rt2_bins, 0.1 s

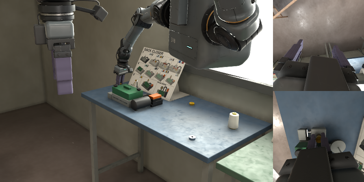R 87 -885 912, 11 -19 -98, -86 -51 0, 18. L 541 374 1353, 0 0 -100, 0 -100 0, 94. Base. Camera 587 1011 1550, -29 -90 -33, -95 31 1

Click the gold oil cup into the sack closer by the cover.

0 129 128 127 128 128 128 255 128 128 128 128 128 128 0 128 128 128
